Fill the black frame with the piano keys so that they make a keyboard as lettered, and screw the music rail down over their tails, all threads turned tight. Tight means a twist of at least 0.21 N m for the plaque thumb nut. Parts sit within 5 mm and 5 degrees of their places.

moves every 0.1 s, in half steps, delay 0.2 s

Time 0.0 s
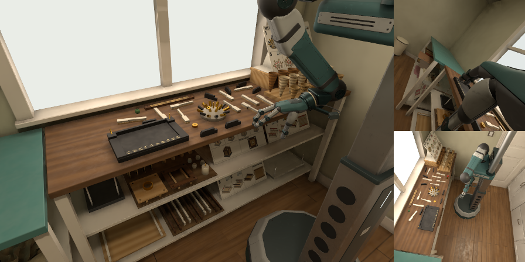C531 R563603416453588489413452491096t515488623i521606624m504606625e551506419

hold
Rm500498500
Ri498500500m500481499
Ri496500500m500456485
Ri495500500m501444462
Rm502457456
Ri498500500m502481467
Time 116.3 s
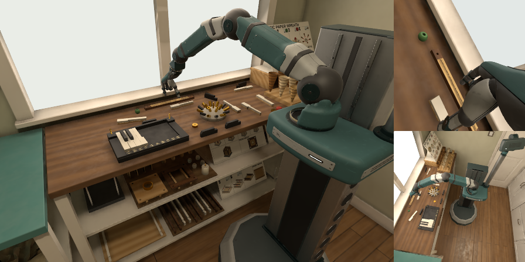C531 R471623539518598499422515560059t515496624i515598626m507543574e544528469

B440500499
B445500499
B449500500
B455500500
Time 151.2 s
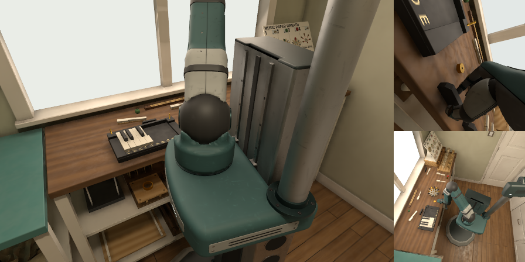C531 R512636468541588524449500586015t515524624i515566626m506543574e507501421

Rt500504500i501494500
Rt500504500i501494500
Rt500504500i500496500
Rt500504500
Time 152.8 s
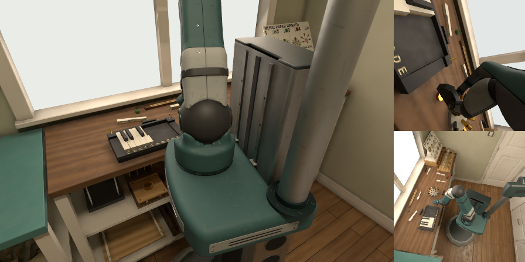C531 R489614467536587533432500573002t515533624i516555625m506544568e498485398

R389502492499474502500
R388500494499474502500m500500497
R387500492499474502500
R388502491502474501500
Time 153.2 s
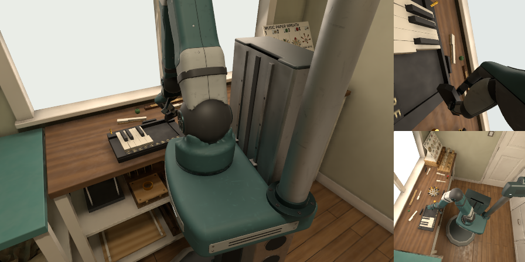C531 R466614466528588539419501558002t515533624i516555625m507544565e490485397

R388502491502476501500t502511497m500501499
R388502491499478502500
R388502491499478502500
R388502491500478500500
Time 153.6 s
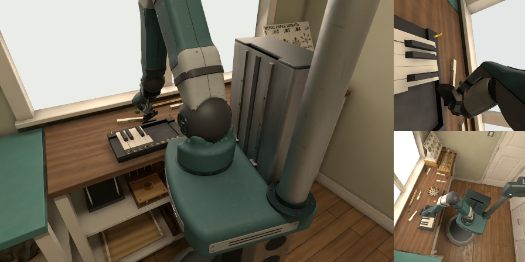C531 R443614465521588543410500543002t515533624i516555625m507545563e482488397

R388502491500480500500
R388500491501482503500
R388502491501482503500
R390502490500482500500
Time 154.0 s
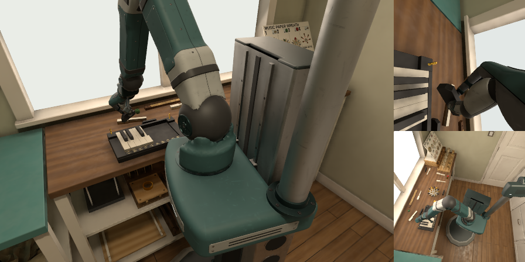C531 R420614464514588546404500529002t515533624i516555625m507545563e472492398

R393502490500484500500
R398500490499486502500
R413500492501488503500
R436500493502492501500
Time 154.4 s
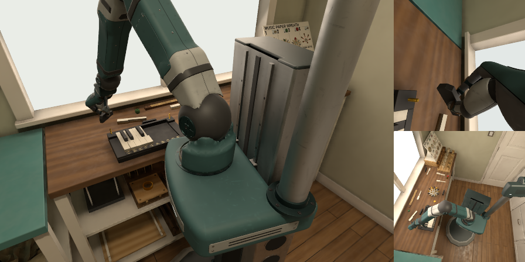C531 R397614462509588547401501517002t515533624i516555625m507545563e463498398

R465500495
R486500496500498500500
hold
hold
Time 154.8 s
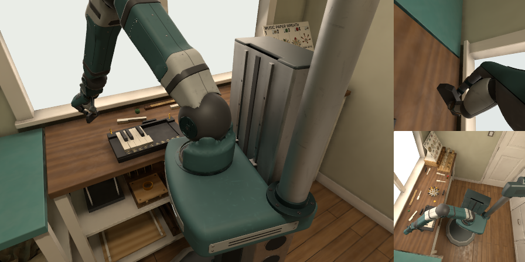C531 R388614462507588547401500513002t515533624i516555625m507545563e459500398

B499500500
B492500509
B480500526
R504498498 B466499543
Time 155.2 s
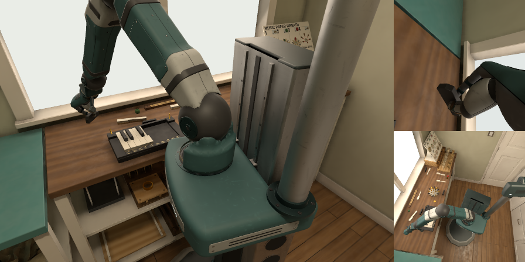C531 R388614461506588548401501512002t515533624i516555625m507545563e460500398

R504498498 B457498555
R501498498 B452497560
B453498559
B459498551
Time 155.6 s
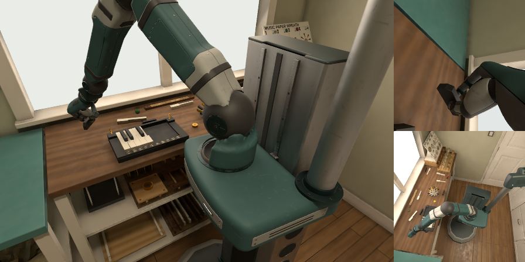C531 R391614444498588548400500496002t515533624i516555625m507545563e471500394

B469499539
B483499522
R497502501 B492500506
R497502501 B490500500
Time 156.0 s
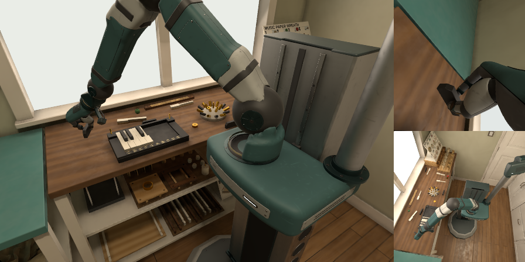C531 R395614433492588547401500484002t515533624i516555625m507545563e481500393

B480500500
B469500500
B459500499
B451500499
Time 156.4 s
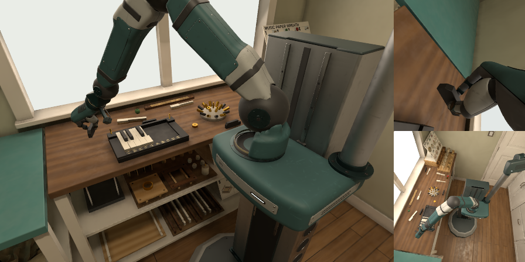C531 R402614438493588547401500484002t515533624i516555625m507545563e488500398

B444500500
B439500500
Rt503511497 B435500500
B434500500
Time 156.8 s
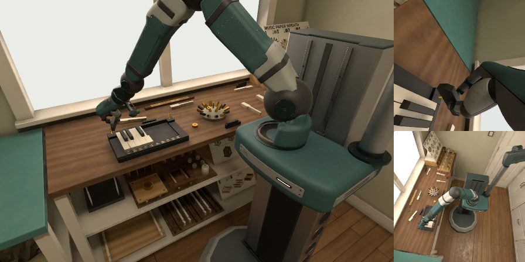C531 R422614451493588547401500484002t515533624i516555625m507545563e508500411

B434500500
B436500501
B440500501
B446500500
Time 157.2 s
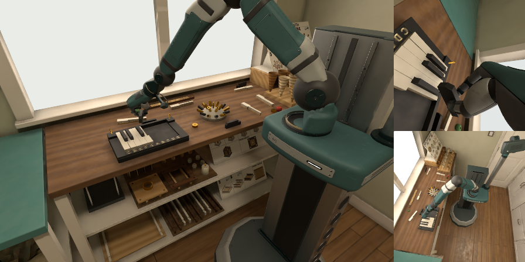C531 R446614467493588547401500484002t517533624i516555625m507545563e532500426

B454500500
B463500500
B472500500
B483500500
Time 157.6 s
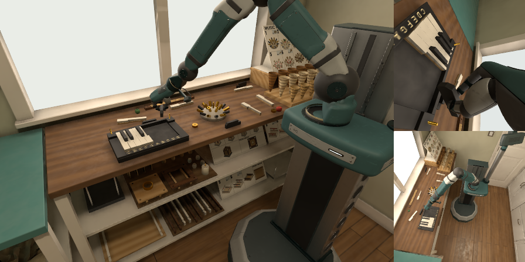C531 R463614478492588547401500484002t517533624i516555625m507545563e549500438

B493500499
B498500493
B498500485
B498500484
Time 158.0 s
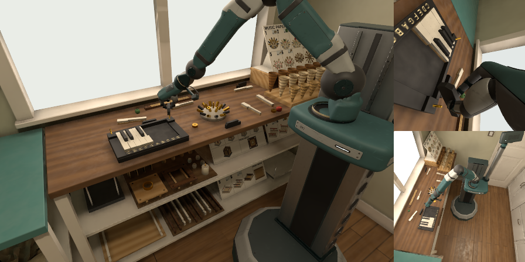C531 R467614481493588547401500485002t517533624i516555625m507545563e553500441

hold
Rt500511497
hold
hold
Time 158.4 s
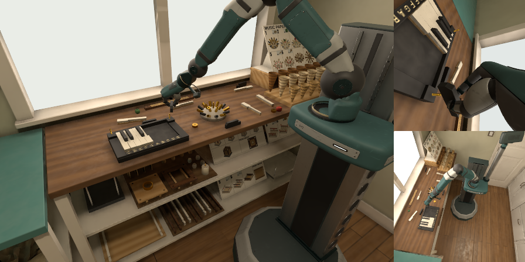C531 R470614486494588548401500488002t517533624i516555625m507545563e554500443

R528510513509498501500
R553522524517494503500
R570530532521494504500
R571536533522496502500
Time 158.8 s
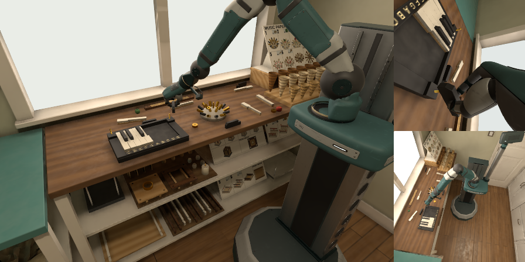C531 R475616489492585553401500486002t516533624i516555625m507545563e555500444

R551546525516496501500
R526548514508498498500
R512530507503500499500
R504510505
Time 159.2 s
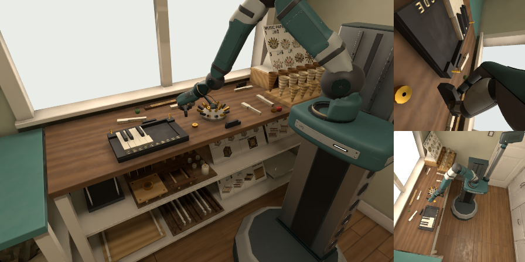C531 R486625494490578562402501483002t516533624i516555625m507545563e554503449

hold
hold
R499524502497502501500
R501546503496504500500
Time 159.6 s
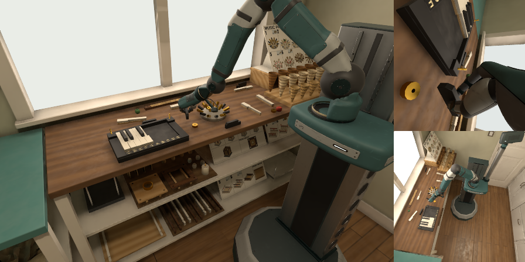C531 R486626495490578562401501483002t516533624i516555625m507545563e554504450

R499548502
R500536500t501508498i501493498
R500518500t500503499i500498499
R500506500t500499500i500501500
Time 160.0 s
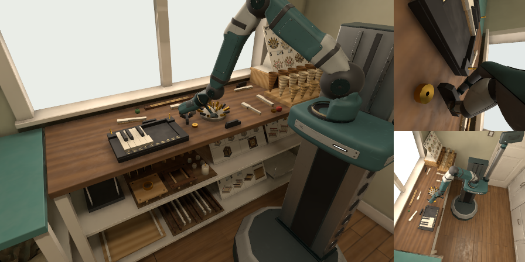C531 R486636495491579561401501485002t516533624i516556626m507545563e549511453

Rt500496500i500503500
Rt500495500i500505500
Rt500492500i499511500m500500502
Rt500496500i499509500m500499507
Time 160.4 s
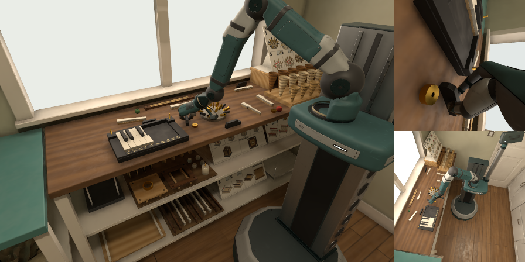C531 R486636495491579561401501485007t516529624i516558626m507545563e549511453

Rt499499500m500499505
Ri499501500m500497505
Rm500499504
R500496500t500501500i500499500
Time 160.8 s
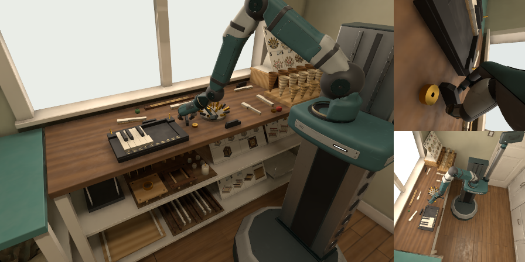C531 R486636495491579561401501485014t515526624i515567626m507542570e549511453

R500482500
R501462498t500495500i500505500m500501502
R501442498t500483500i500517500
R500428500t500472500i500528500
R500434500t500475500i500525500m499501501
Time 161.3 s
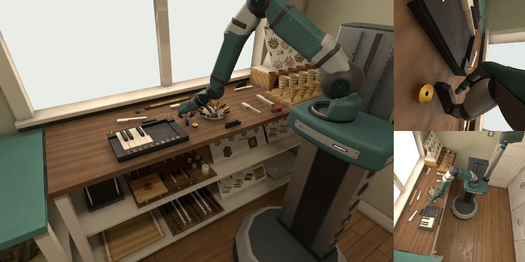C531 R486631495491579561401501485017t515524624i515569626m507543573e553506450

R499450502i500515499
R499474502m500500501
hold
R502498501
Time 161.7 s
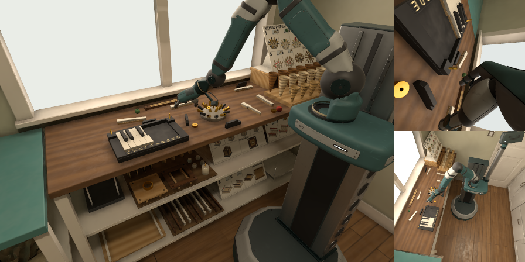C531 R486618495491579561401501485058t515497625i515597626m506544574e558499447

hold
R499500497
B506500499
B516500499
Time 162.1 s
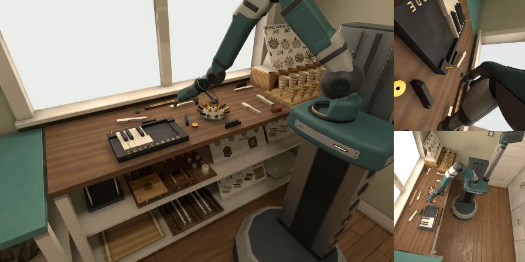C531 R486617495491579561401501485059t515496625i515597625m506543574e559498447

B527500500
R497502498500500500500 B537500501
B546500501
B553500501
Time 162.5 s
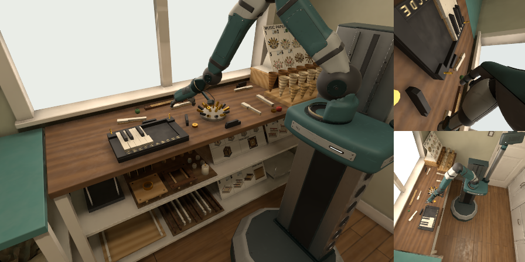C531 R479618491491579561401501485059t515496625i515597625m506543574e549498441

B559500501
B564500500
B566500500
B566500500
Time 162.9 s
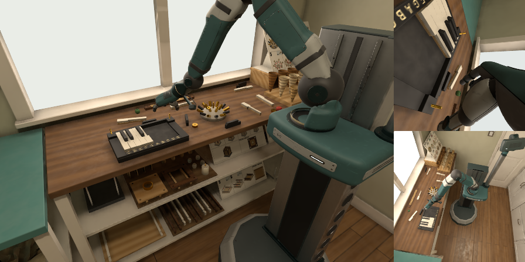C531 R458618478491579561401501485059t515496625i515597625m506543574e528499428

B564500500
B560500500
B554500500
B547500500
